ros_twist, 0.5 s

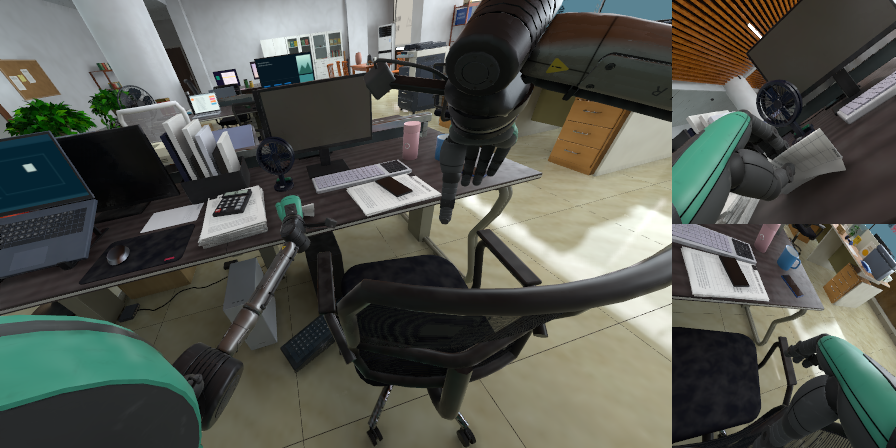R 529 70 1023, 0 0 -100, 100 0 0, 96, tips 15 -12 123, 21 106 124, 4 106 125, -13 107 122, -28 104 102. L 655 544 798, 53 52 -67, -48 -47 -74, 0, tips 16 -43 122, 20 -57 124, 4 -58 124, -13 -55 122, -28 -57 110. Camera 179 48 1222, 65 47 -60, 50 -86 -12

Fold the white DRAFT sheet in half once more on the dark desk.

right_twist: {linear: {x: 0.000, y: 0.000, z: 0.000}, angular: {x: 0.00, y: 0.00, z: 0.00}}
right_gripper: {position: 0.096}
right_thumb: {thumb_x: 0.000, thumb_y: 0.000, thumb_z: 0.000}
right_index: {index_x: 0.000, index_y: 0.000, index_z: 0.000}
right_middle: {middle_x: 0.000, middle_y: 0.000, middle_z: 0.000}
right_ring: {ring_x: 0.000, ring_y: 0.000, ring_z: 0.000}
right_little: {little_x: 0.000, little_y: 0.000, little_z: 0.000}
left_twist: {linear: {x: -0.019, y: -0.019, z: -0.024}, angular: {x: 0.04, y: -0.04, z: -0.01}}
left_gripper: {position: 0.000}
left_thumb: {thumb_x: 0.000, thumb_y: 0.000, thumb_z: 0.000}
left_index: {index_x: 0.000, index_y: 0.000, index_z: 0.000}
left_middle: {middle_x: 0.000, middle_y: 0.000, middle_z: 0.000}
left_ring: {ring_x: 0.000, ring_y: 0.000, ring_z: 0.000}
left_little: {little_x: 0.000, little_y: 0.000, little_z: 0.000}
